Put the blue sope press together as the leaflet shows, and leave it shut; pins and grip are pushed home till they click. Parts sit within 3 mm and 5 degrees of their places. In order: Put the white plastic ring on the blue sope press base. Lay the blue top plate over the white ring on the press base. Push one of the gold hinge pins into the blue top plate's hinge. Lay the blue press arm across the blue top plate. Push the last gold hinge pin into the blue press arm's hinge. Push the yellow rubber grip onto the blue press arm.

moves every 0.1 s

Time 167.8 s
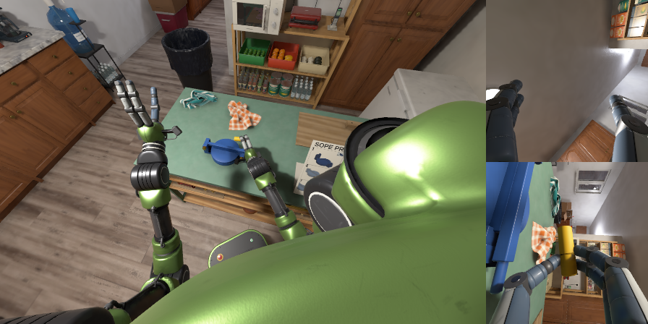C560 R501667376467505594488401501014t500484644i512517646m488515646e556653247 L433571345494424564492565576126t500575645i512426647m488426647e445656229

R470497468505486512500
R476497474504489510500
R481498479503491508500
R488499486502494505500t500523489i500477490m500479491
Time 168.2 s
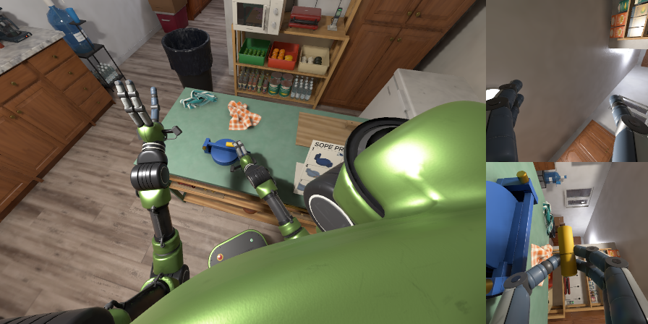C560 R493666368456497590499400496014t500484644i512517646m488515646e560651242 L433571345494424564492565576126t500575645i512426647m488426647e445656229

Rt500517493i500481492m500484493
R497499496
hold
hold
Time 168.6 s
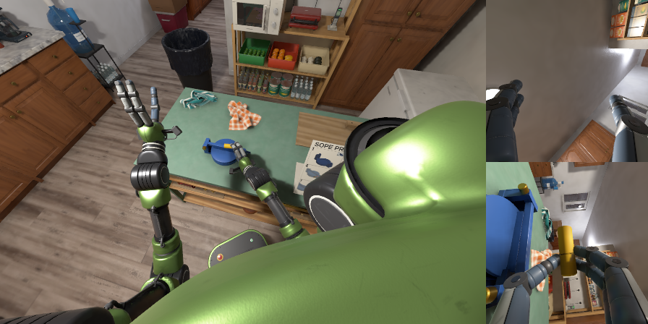C560 R490666365453495588502400495015t500484644i512517646m488515646e561651241 L433571345494424564492565576126t500575645i512426647m488426647e445656229

hold
hold
hold
R501500499
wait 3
B500499499
B498495489
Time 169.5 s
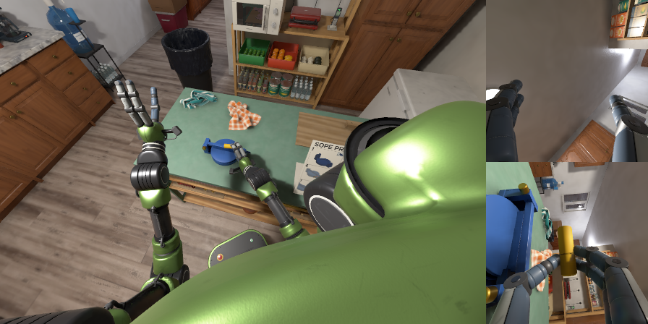C560 R490666365453495588502400495015t500484644i512517646m488515646e561651241 L433571345494424564492565576126t500575645i512426647m488426647e445656229

B495488471
B491480454
B490476446
B490477449
